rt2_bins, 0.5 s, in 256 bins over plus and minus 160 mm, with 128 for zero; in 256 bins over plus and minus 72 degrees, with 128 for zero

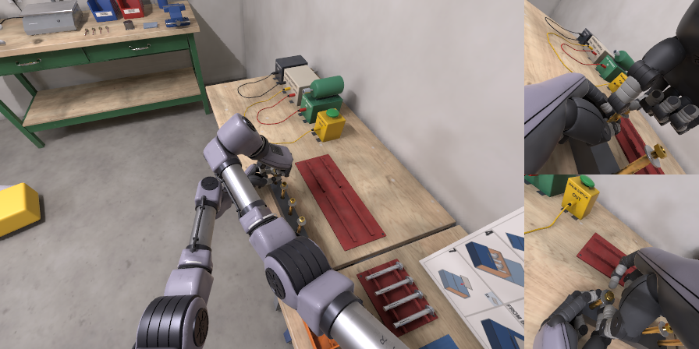R 656 -184 899, 0 0 -100, 1 -100 0, 14, tips 15 26 109, 23 67 110, 5 44 71, -11 40 64, -27 37 58. L 656 -193 870, -25 -96 -15, -97 25 0, 0, tips 15 -44 123, 21 -52 123, 5 -52 124, -12 -43 55, -28 -40 51. Base. Head -16 52. Camera 233 -22 1457, 60 -17 -78, -27 -96 0

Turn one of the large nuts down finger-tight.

0 131 126 128 128 128 224 219 128 128 128 128 128 128 128 128 128 128 128 129 128 128 128 128 128 128 128 128 128 255 128 128 128 128 128 128 128 128 128 128 128 128 128 128 128 128 128 128 128 128
